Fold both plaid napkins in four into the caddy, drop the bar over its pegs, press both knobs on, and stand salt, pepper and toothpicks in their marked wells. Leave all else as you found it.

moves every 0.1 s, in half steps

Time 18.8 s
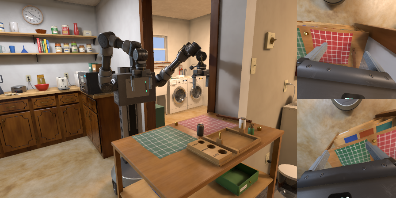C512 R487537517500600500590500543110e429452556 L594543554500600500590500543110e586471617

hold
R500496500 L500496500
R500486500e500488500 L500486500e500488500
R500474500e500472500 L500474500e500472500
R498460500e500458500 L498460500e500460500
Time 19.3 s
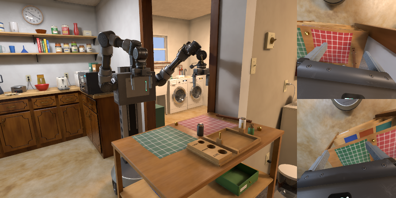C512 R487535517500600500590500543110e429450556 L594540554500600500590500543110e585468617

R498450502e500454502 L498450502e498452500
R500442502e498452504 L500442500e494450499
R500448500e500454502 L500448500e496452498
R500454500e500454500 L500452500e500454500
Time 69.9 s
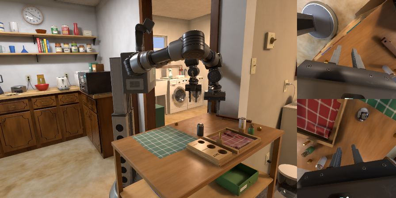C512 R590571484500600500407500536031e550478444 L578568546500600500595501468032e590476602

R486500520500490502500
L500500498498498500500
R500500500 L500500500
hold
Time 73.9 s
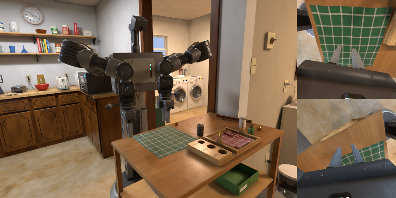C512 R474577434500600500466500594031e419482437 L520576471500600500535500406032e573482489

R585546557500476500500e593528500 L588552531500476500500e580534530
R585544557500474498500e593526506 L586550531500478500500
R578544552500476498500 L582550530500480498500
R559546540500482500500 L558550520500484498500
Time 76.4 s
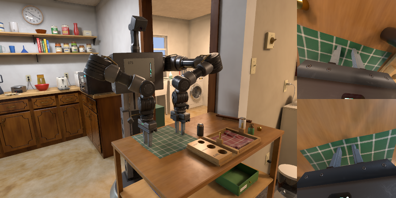C512 R495598449500600500447500585031e443497439 L542598479500600500560500420032e592499497

hold
R500506500500500500497 L500502500500500500497
hold
R500506500500500500497 L502502498500500500497
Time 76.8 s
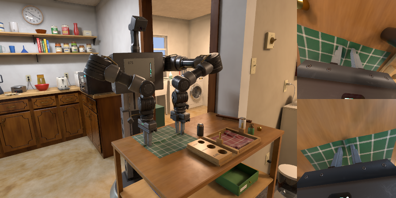C512 R494598449500600500447500585025e443497439 L541598479500600500560500420026e592499497

hold
R500506500500500500497 L502502500500500500497
hold
R500506500500500500497 L500502500502500500497
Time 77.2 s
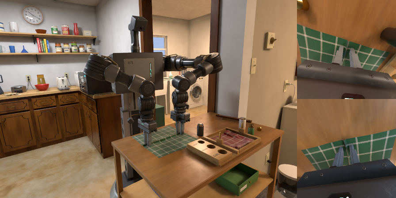C512 R494598449500600500447500585019e443497439 L542598479500600500560500420020e592499497

hold
R500506500500500500497 L500502498500500500497
hold
R500506498500500500497 L500502500500500500497
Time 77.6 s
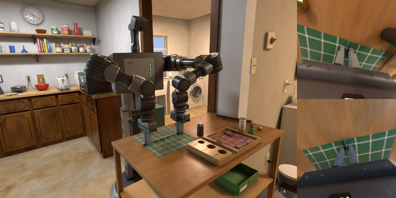C512 R494598449500600500447500585014e443497439 L542598479500600500560500420014e592499496

hold
R500506498500500500497 L500502500500502500497
hold
R500506500500500500497 L502502498500500500497
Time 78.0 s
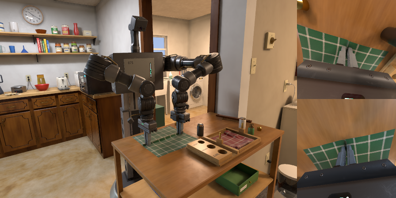C512 R495598449500600500447500585007e443497439 L541598479500600500559500420007e592499496

hold
hold
R500500498 L502498498
R503478494 L503476494500504500500
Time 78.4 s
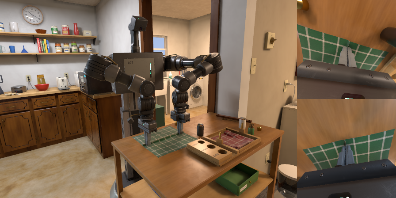C512 R495598449500600500447500585002e443497439 L542598479500600500560500420002e592499497

R507452489 L507450489500508500500
R510426485e496442502 L508426485500510500500e505436506
R510416483e496434504 L512416483500510500500
R515412474e501434508 L517412474500508500500
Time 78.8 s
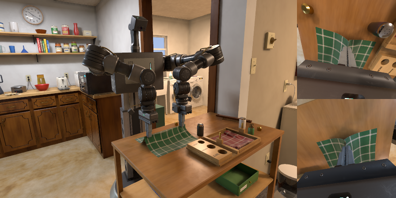C512 R497583446500600499447501585002e443488439 L544583476500600500554500416002e593488498

R521412468e501438510 L521412468
R524414461e507442513 L524414459
R524416459e512444515 L524416459e492420517
R522422463 L522422463e486422516
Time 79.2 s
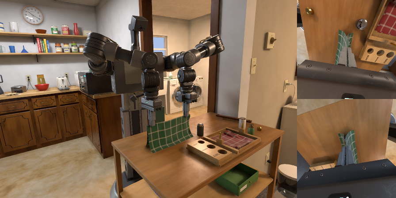C512 R501566438500600500447500585002e444476442 L549566468500600500553500415002e594474502

R517436474 L515436474
R498474502 L498474502
R481512532 L481512532
R465538554 L468538556
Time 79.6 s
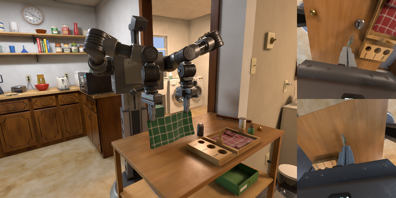C512 R501561439500600500447500585002e444472443 L548561469500600500553500415002e593468503

R460544563 L460542563
R460544563 L460544563
R462546560 L462544560
R468544556e487524491 L467546554
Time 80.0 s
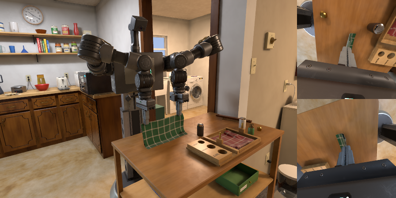C512 R493570451500600499447501585002e438478440 L541570481500600500553500415002e592474500

R469548554 L469548552e478528478
R467552552 L469552552e471536475
R467554554 L467554554
R469554550 L469554550
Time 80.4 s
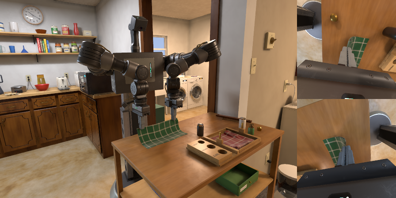C512 R487580461500600499447501585002e438484439 L534580491500600500553500415002e587482495

R472550543 L473550545
R476550541 L474550541
R476550541 L474550543
R476550539 L476548539
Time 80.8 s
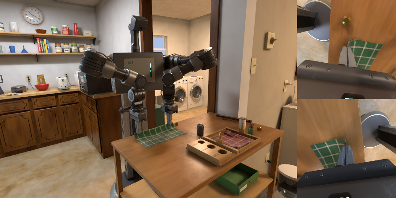C512 R482591470500600499447500585002e439493438 L529590500500600500553500415002e581492491

R479542534500500500520 L479542532500500500520
R488526519 L488526519
R495510509
hold
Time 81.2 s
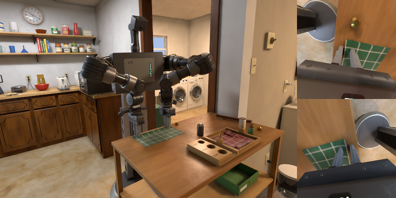C512 R479597474500600499447500585022e440499438 L526596504500600500553500415022e577499489

hold
hold
R499474494 L500478498500504500500
R496450482 L497460494500512500504
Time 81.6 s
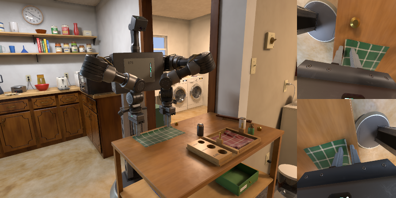C512 R479593473500600499447501585022e439498438 L526594504500600500552500414022e577498489

R491438455e461436496 L493462487500522500500
R486446427 L488478481500532500506
R484450405 L485488475500536500500e483480496
R481456397 L485494473500538500503e485484496
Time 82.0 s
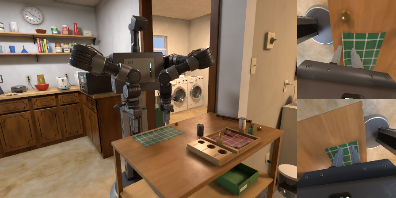C512 R476582459500600500447500585022e429487437 L524589500500600500532500405031e576491489

R481458397 L487498475500538500500e490494497
R481458399 L486500477500538500503
R483454399 L488498477500538500500
R481456399 L488498477500538500500
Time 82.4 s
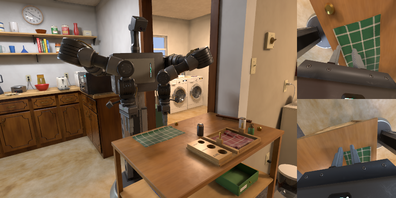C512 R473574438500600500447500585022e418480437 L521589495500600500506500400034e574491488

R482460407 L488498477500538500500
R484466421e490474505 L485500475500538500505
R491478453 L485500475500538500500
L488500477500538500503
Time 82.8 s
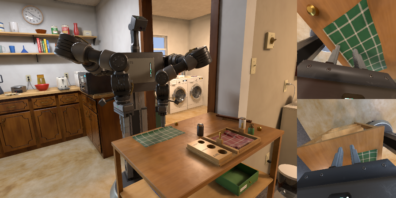C512 R470568425500600500447500585022e415476438 L519589491500600501482501402039e571490487

R500500498 L488500479498538500500
R500500500 L488498477498538500503
L488498477500538500500
L487498475500538500500
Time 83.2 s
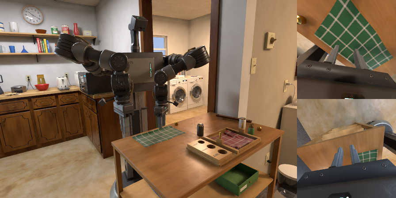C512 R470568425500600500447500585022e415476438 L516589486501600500454501411045e569490486

L485500475500538500500e483490496
L488500477500538500505e481488496
L488498477500538500500
L488498477500538500503
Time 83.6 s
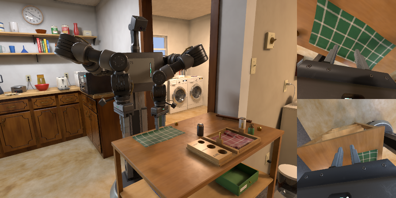C512 R470568425500600500447500585022e415476438 L513589481501600500432501427053e565488485

L487500475498538500500
L488504477500536500500
L488516483500530500500
L493526489500520500500
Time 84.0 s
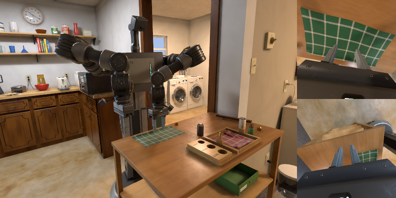C512 R470568425500600500447500585022e415476438 L511591477501600500417501444053e562488484

L497520494498510500500
L500508498
hold
L500500502500500500500
hold
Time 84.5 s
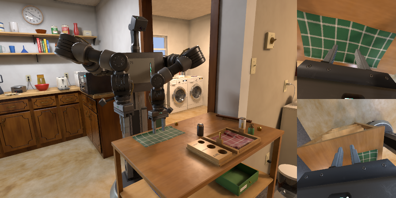C512 R470568425500600500447500585022e415476438 L511592476501600499415500447053e561490484

L500508500502496500500
L502524498502490502500
L502532498500488502500
L502528498
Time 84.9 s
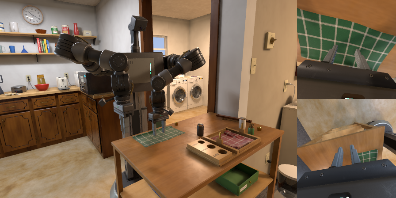C512 R470568425500600500447500585022e415476438 L511596476500600500418500443053e561494484

L500516498
L500506500500500500500
hold
L500504500500500500497
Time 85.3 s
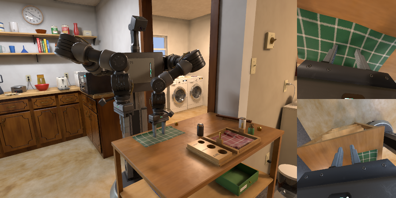C512 R470568425500600500447500585022e415476438 L511598476500600500419500442053e561495484

hold
hold
L500504500500500500497
L500504500500500500497
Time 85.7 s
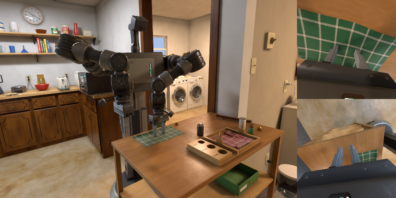C512 R470568425500600500447500585022e415476438 L511598475500600500419500442049e561495484

hold
L500504502500500500497
hold
L500504502500500500497
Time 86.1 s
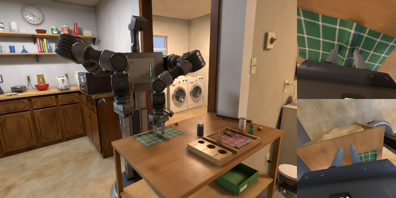C512 R470568425500600500447500585022e415476438 L511598475500600500419500442044e561495484

hold
L500504500502500500497
hold
L500504500500500500497
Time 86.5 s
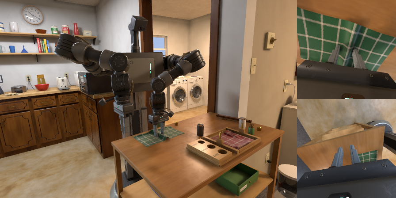C512 R470568425500600500447500585022e415476438 L511598475500600501419500442039e561495484

hold
L500504502500500500497
hold
L500504502500500500497
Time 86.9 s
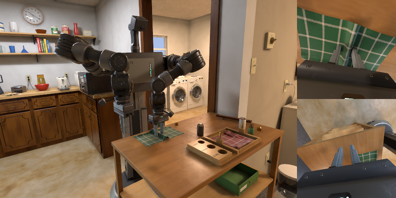C512 R470568425500600500447500585022e415476438 L511598475500600500419500442033e561495484

hold
L500504502500500500497
hold
L500504502502500500497
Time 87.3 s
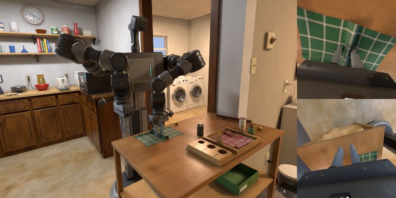C512 R470568425500600500447500585022e415476438 L511598475500600500419500442027e561495484

hold
L500504500500500500497
hold
L500504502500500500497
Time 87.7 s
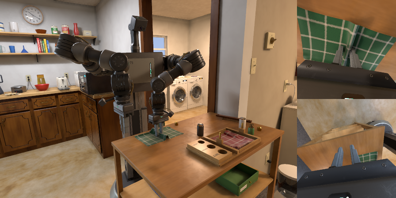C512 R470568425500600500447500585022e415476438 L511598475500600500419500442022e561495484

hold
L500504502500500500497
hold
L502504500500500500497
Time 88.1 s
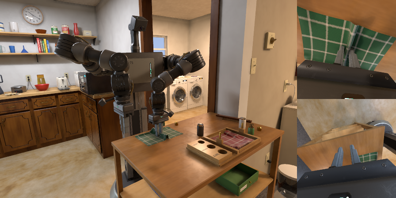C512 R470568425500600500447500585022e415476438 L511598476500600500419500442016e561495484

hold
L500504500502500500497
hold
L500504502500500500497
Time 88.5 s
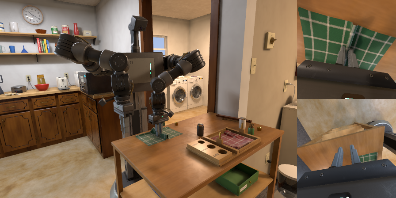C512 R470568425500600500447500585022e415476438 L511598475500600501419500442010e561495484

hold
hold
hold
L500504502500500500540
L500504502500500500540
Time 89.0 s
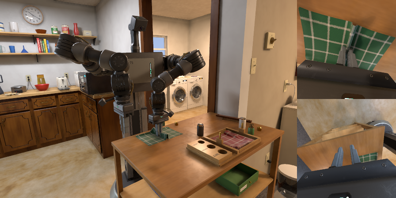C512 R470568425500600500447500585022e415476438 L511598475500600500419500441009e561495484

L500504502502500500540
L500504500502500500540
L500504500500500500531
hold
